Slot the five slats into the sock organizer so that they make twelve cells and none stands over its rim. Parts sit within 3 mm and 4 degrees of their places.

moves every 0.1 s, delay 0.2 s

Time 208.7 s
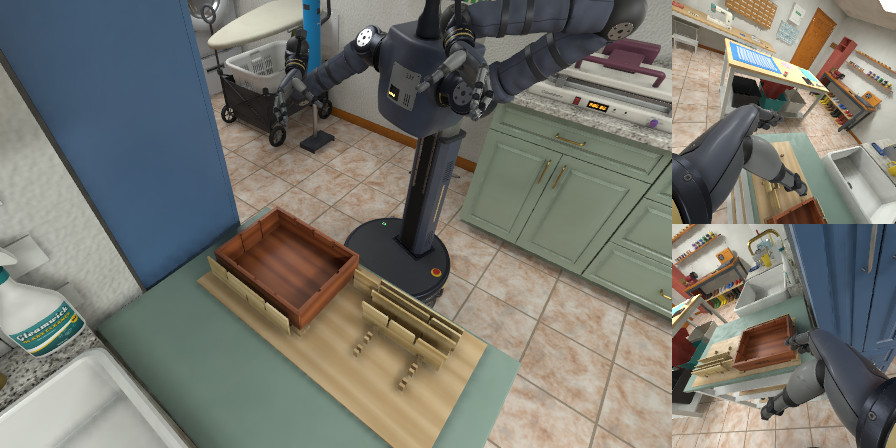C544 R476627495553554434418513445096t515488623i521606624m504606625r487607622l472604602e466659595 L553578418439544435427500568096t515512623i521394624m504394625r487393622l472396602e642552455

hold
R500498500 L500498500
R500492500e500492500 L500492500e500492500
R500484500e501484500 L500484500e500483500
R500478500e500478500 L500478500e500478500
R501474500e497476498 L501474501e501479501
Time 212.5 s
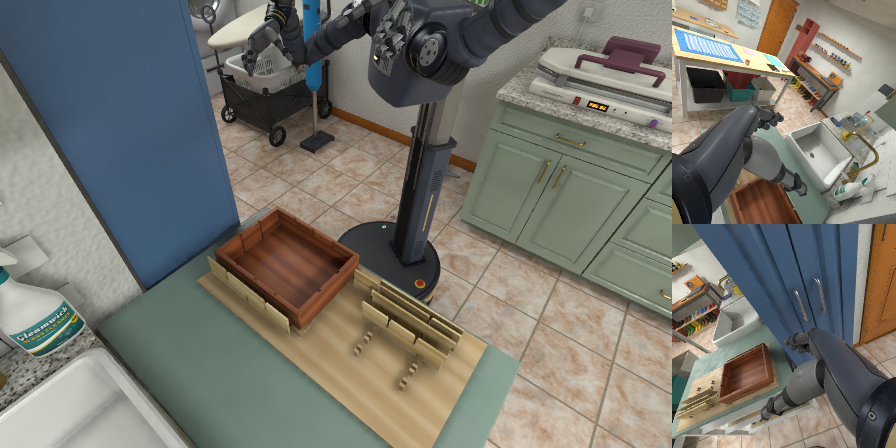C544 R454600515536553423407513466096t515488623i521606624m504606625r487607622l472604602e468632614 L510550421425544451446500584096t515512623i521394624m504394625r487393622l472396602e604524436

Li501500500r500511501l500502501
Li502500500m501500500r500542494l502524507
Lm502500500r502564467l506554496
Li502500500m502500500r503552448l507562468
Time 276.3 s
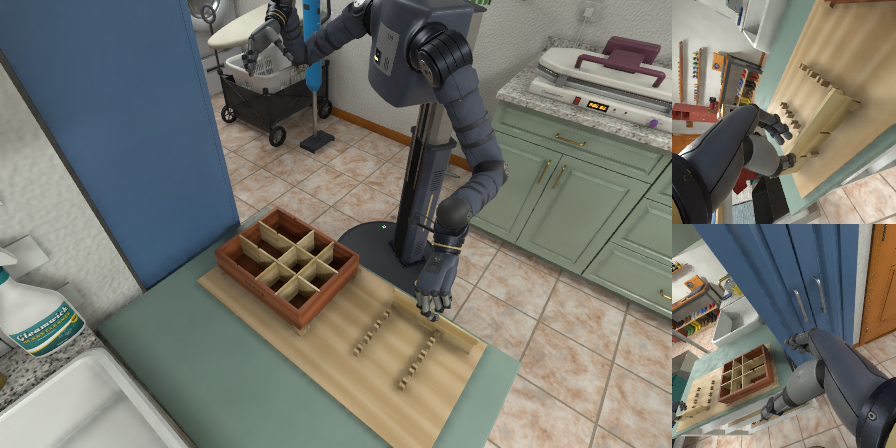C544 R454600515536554423407513466096t515488623i521606624m504606625r487607622l472604602e468632614 L558679363531590468571500570020t515471625i524436626m506436625r490460566l479461560e608651456

L500513500
L500507500
hold
L500500501
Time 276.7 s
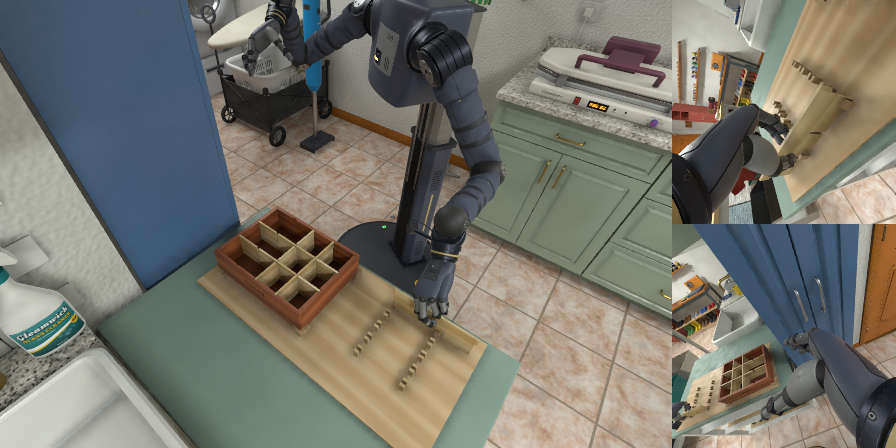C544 R454600515536554423407513466096t515488623i521606624m504606625r487607622l472604602e468632614 L558684363531590468571500570020t515471625i524436626m506436625r490460566l479461560e607652457

hold
Lt501492500i498504500m498504501
Lt502485497i498508498m498508497
Lt502484496i498508497
Lt503483494i499508497m500508496
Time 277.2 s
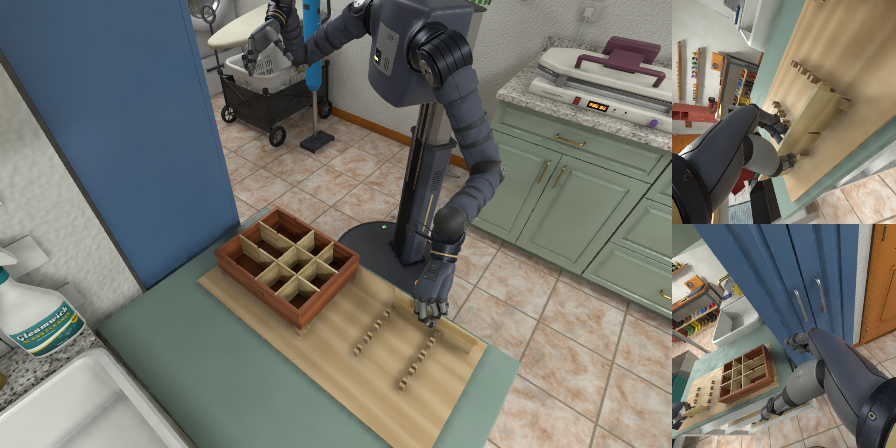C544 R454600515536553423407513466096t515488623i521606624m504606625r487607622l472604602e468632614 L558684363531590468571500570015t515468625i523438626m505438625r490460566l479461560e607652458

Lt502484494i499508497m501508496
Lt502483493i499508497
Lt502482492
Lm500507496
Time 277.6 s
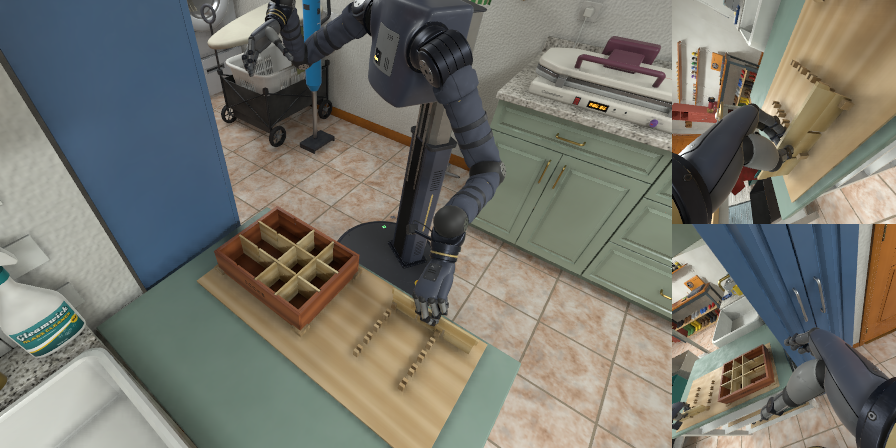C544 R454600515536554423407513466096t515488623i521606624m504606625r487607622l472604602e468632614 L558684363531590468572500570000t517458623i521442624m505444623r490460566l479461560e607652458

Lt502483492
hold
hold
L500491500
L500481500
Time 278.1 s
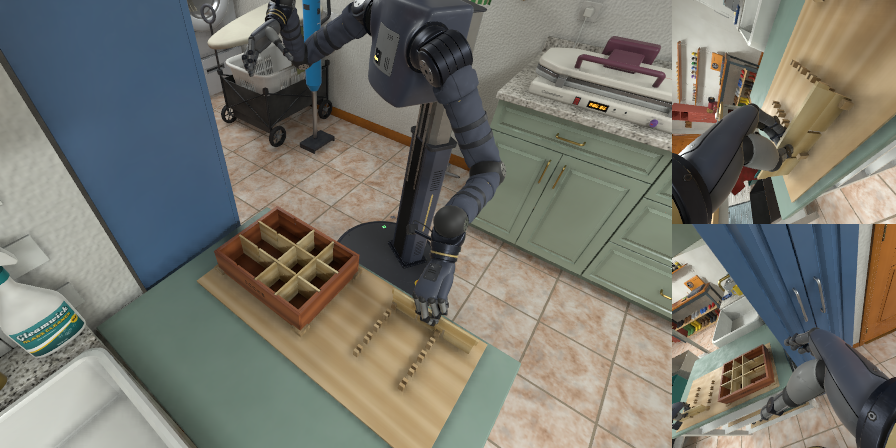C544 R454600515536554423407513466096t515488623i521606624m504606625r487607622l472604602e468632614 L558684363531590468572500570000t517457622i521442624m504443622r490460566l479461560e607652458

L500471500
L499463500
L497456501
L494454503501502499500
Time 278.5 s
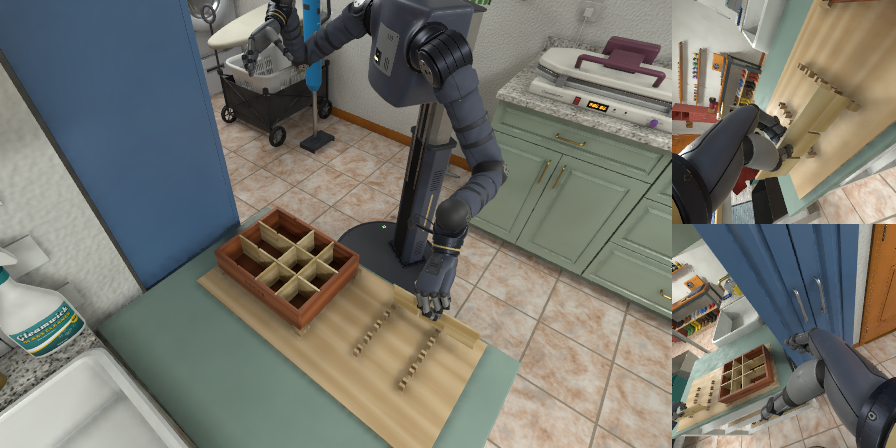C544 R454600515536553423407513466096t515488623i521606624m504606625r487607622l472604602e468632614 L558675363531590468572500570000t517457622i521441624m504444622r490460566l479461560e609650454

L482464509501509499500
L471478515501515500500
L464489519501518500500
L462495521500518500500
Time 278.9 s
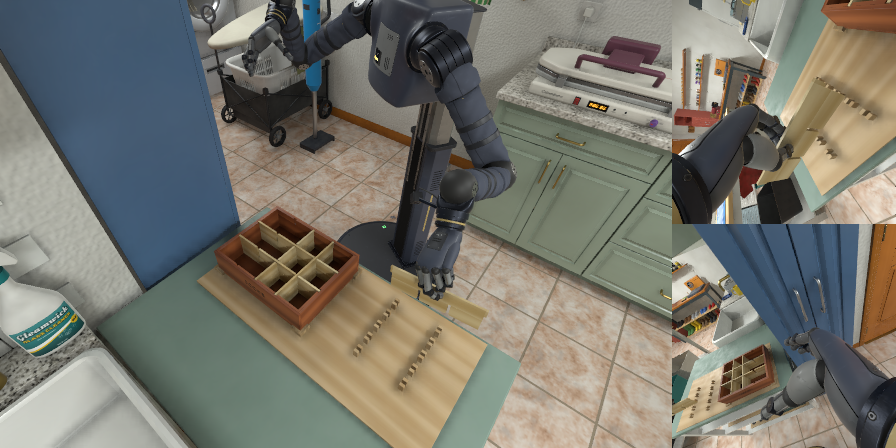C544 R454600515536554423407513466096t515488623i521606624m504606625r487607622l472604602e469632614 L552658366528590466578499563000t517457622i521441624m504444622r490460566l479461560e609646446

L461499521501518500500e494500492
L461500520501519501500
L461500520501519501500
L461500520501519500500
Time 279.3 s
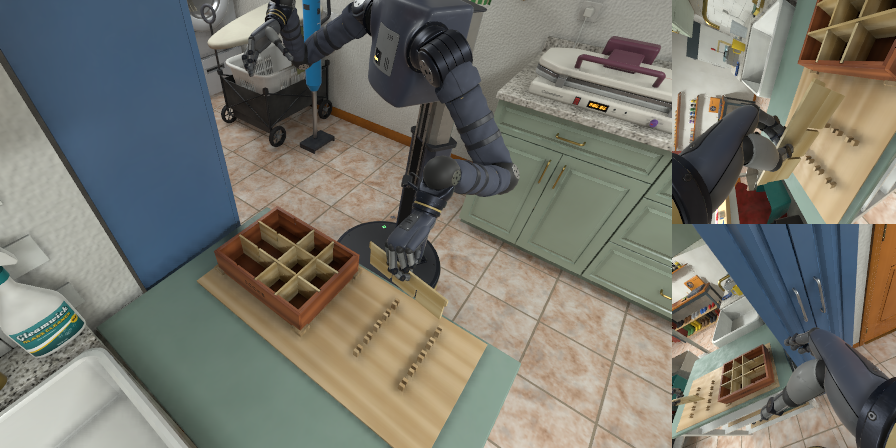C544 R454600515536554423407513466096t515488623i521606624m504606625r487607622l472604602e468632614 L537656374520590461590499543000t517457622i521441624m504444622r490460566l479461560e608645443

L462499520501518500500
L462499521501518501500
L462500521501519501500
L462500521501519500500
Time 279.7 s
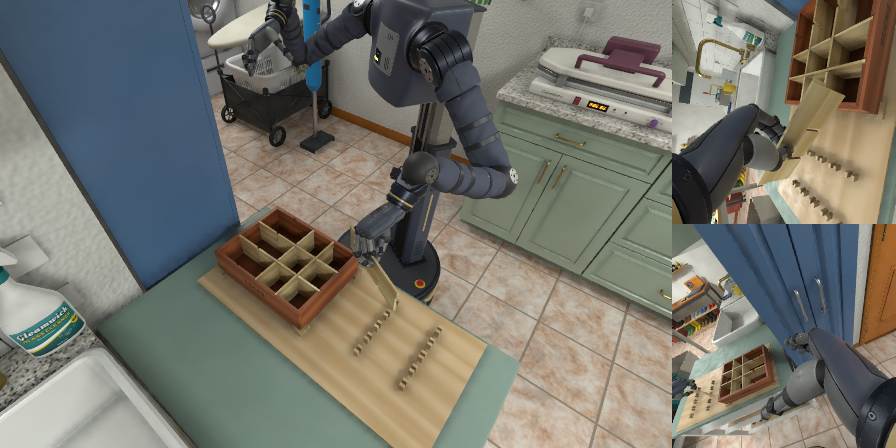C544 R454600515535554423407513466096t515488623i521606624m504606625r487607622l472604602e469632614 L518656383507590458599498513000t517457622i521441624m504444622r490460566l479461560e603643435

L462500521501518500500
L462500520501518501500
L461500520501519501500e476496483
L461499519501519501500
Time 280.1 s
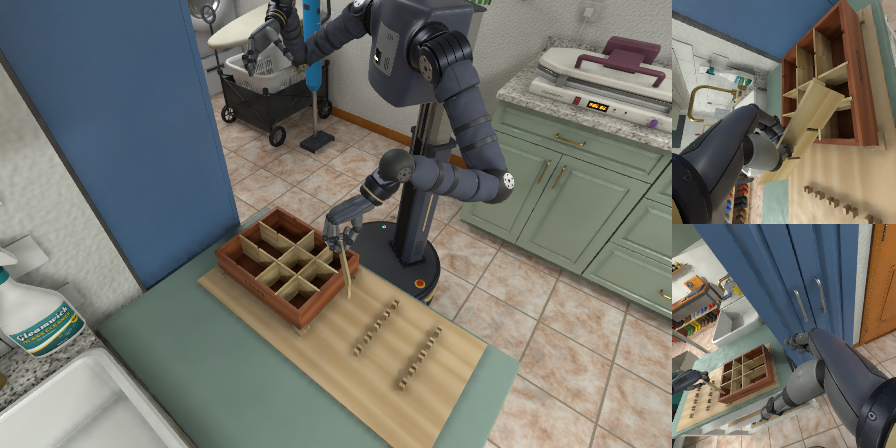C544 R454600515535554423407513466096t515488623i521606624m504606625r487607622l472604602e469632614 L501656393496591458599498485000t518457622i521441624m504444622r490460566l479461560e595640426

L461499519501519501500
L462499519501519501500
L462499520501518500500
L461500520501518500500e462501493
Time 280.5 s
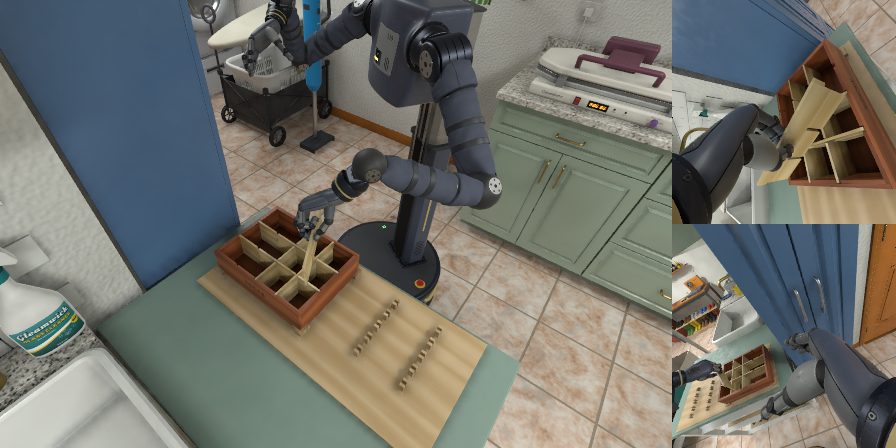C544 R454600515535554423407513466096t515488623i521606624m504606625r487607622l472604602e469632614 L486656400485591462592499461000t518457622i521441624m504444622r490460566l479461560e586638420

L461502519501519501500e461504498
L463504519501518501500
L469505516501515501500
L475505512501512501500
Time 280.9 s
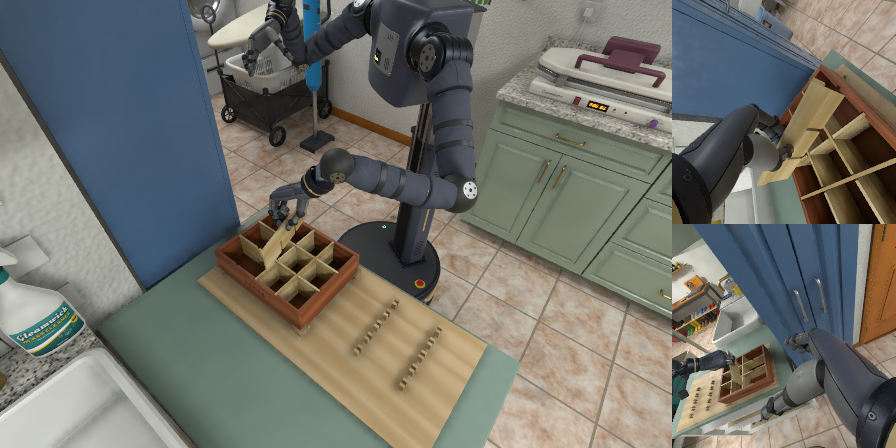C544 R454600515535554423407513466096t515488623i521606624m504606625r487607622l472604602e468632614 L469657409476592468578499437000t518457622i521441624m504444622r490460566l479461560e570638417

L483505509500508500500
L490504506500503500500
L496502503
L499500500500500501500
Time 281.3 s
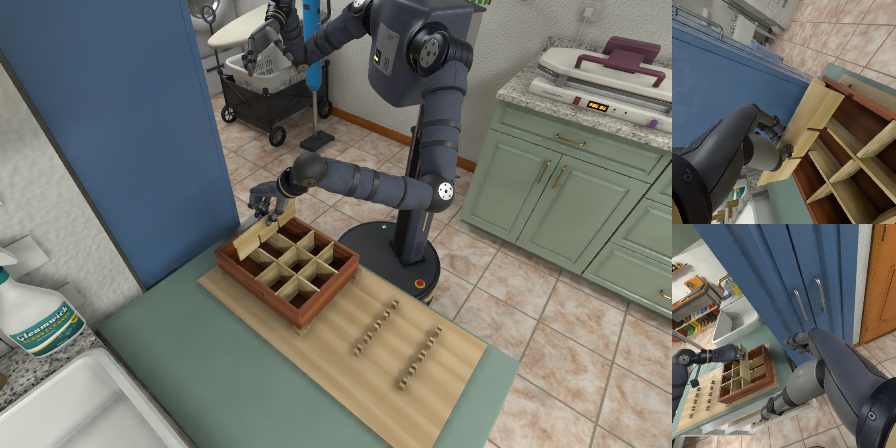C544 R454600515535554423407513466096t515488623i521606624m504606625r487607622l472604602e468632614 L457659415470592474565499424000t518457622i521441624m504444622r490460566l479461560e558638418

hold
hold
L500503499503502499500
L500506498506504498500
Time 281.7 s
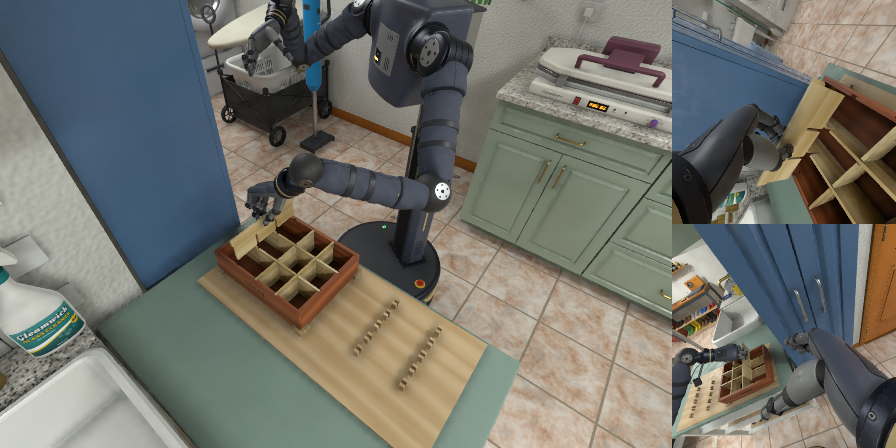C544 R454600515536553423407513466096t515488623i521606624m504606625r487607622l472604602e468632614 L456660415469592474565500424000t518457622i521441624m504444622r490460566l479461560e558638418

L500506498
L500504499502501499500
L501502501
hold
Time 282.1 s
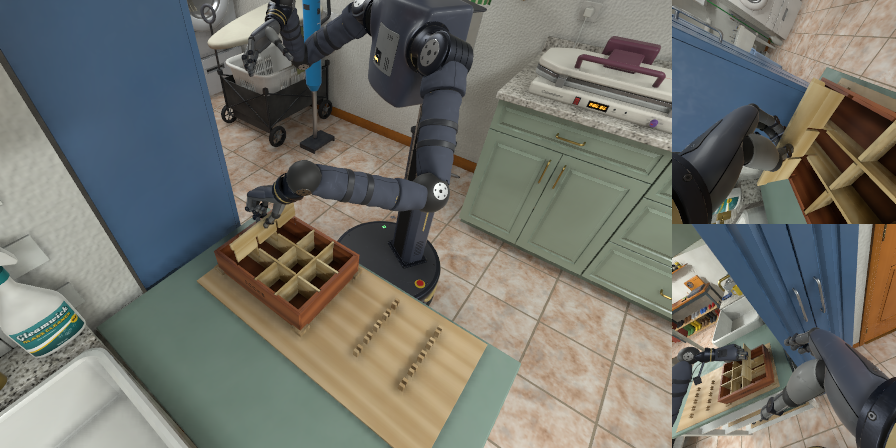C544 R454600515536553423407513466096t515488623i521606624m504606625r487607622l472604602e468632614 L456662415470593480562503421000t518457622i521441624m504444622r490460566l479461560e556638418

L500500500
hold
hold
L500502501
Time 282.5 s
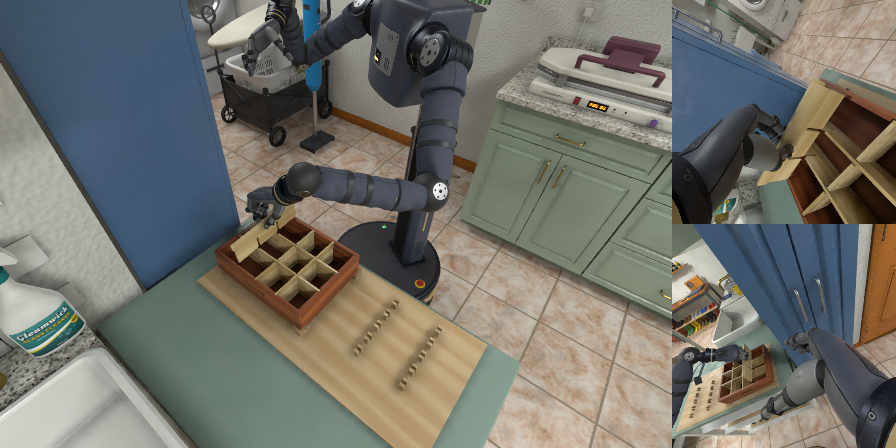C544 R454600515536553423407513466096t515488623i521606624m504606625r487607622l472604602e468632614 L456662415471594481562503421000t518457622i521441624m504444622r490460566l479461560e556638418

L500504501
L500505500
L500505500
L499506500
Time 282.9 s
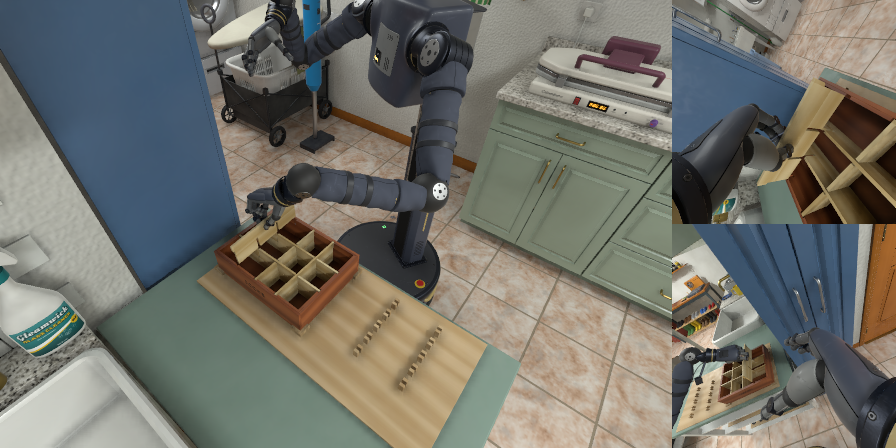C544 R454600515536553423407513466096t515488623i521606624m504606625r487607622l472604602e468632614 L456664415471594481562503421000t518457622i521441624m504444622r490460566l479461560e556639419

L499506499
L500505499499500500500
L501505500499500501500
L501505501498500502500
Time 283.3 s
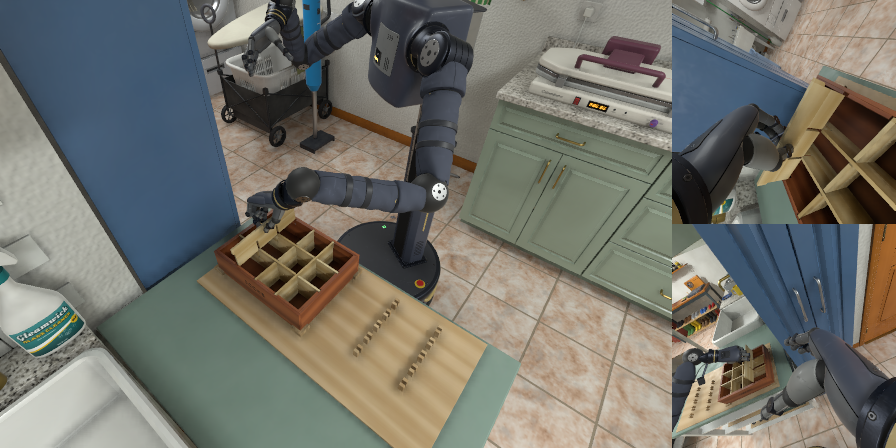C544 R454600515536554423407513466096t515488623i521606624m504606625r487607622l472604602e468632614 L455666415471594481562503421000t518457622i521441624m504444622r490460566l479461560e556639419

L501505502498500502500
L502505502497500502500
L502505502497500502500
hold
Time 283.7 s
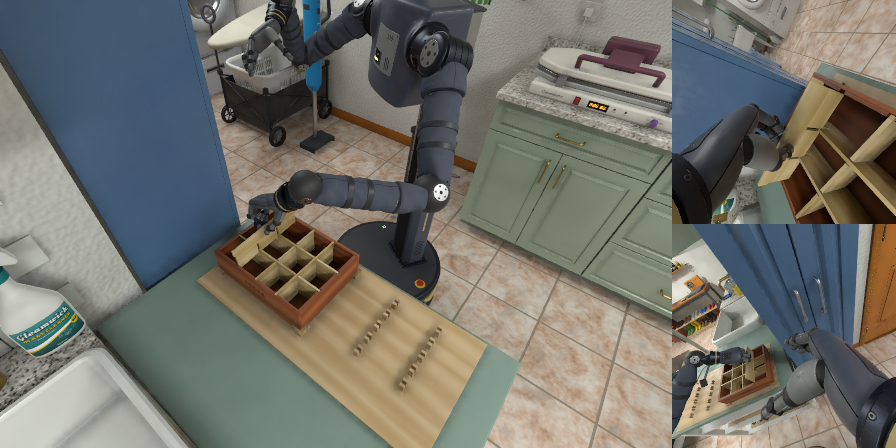C544 R454600515536554423407513466096t515488623i521606624m504606625r487607622l472604602e468632614 L456668415469593479561503421000t518457622i521441624m504444622r490460566l479461560e558640420

hold
hold
L500501500
L501503500
L501505500500501500500
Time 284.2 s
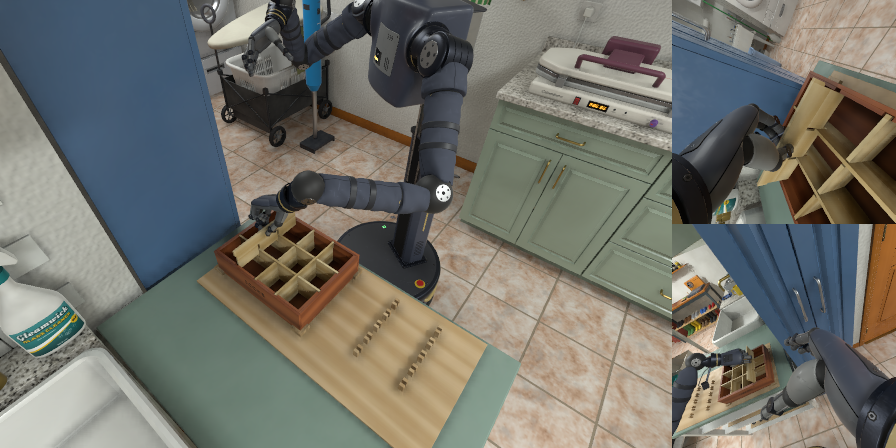C544 R454600515536554423407513466096t515488623i521606624m504606625r487607622l472604602e468632614 L456670415467591476561502421000t518457622i521441624m504444622r490460566l479461560e559641420

L499505501
L498505501
L499505501
L499505501
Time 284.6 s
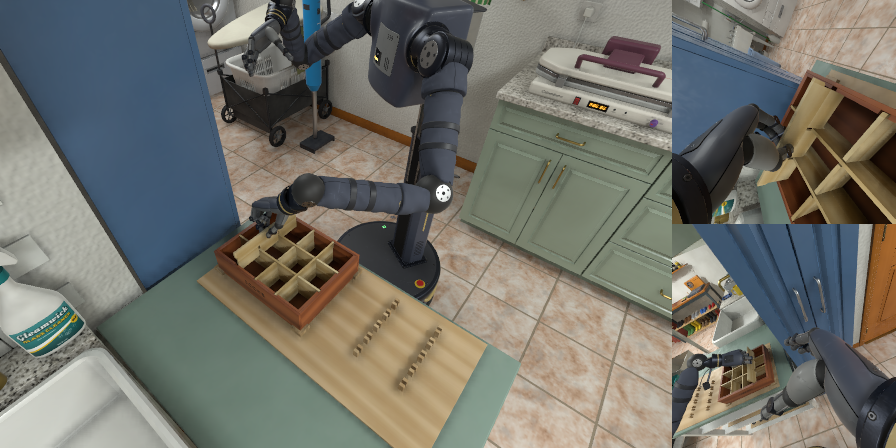C544 R454600515536554423407513466096t515488623i521606624m504606625r487607622l472604602e468632614 L456672416467591477561502421000t518457622i521441624m504444622r490460566l479461560e559642421

L500505501
L500504500
L500505500
L500505501
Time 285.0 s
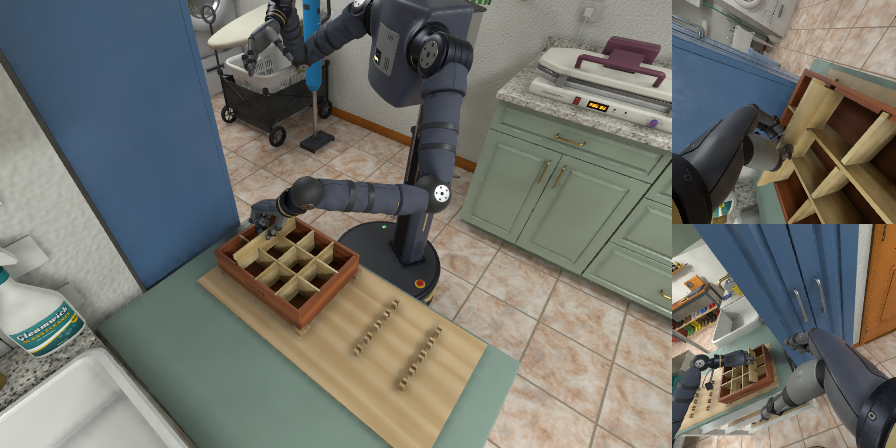C544 R454600515536554423407513466096t515488623i521606624m504606625r487607622l472604602e468632614 L456674416467591477561502421000t518457622i521441624m504444622r490460566l479461560e559642422

L500505501
L500505500
L500505500
L500505500
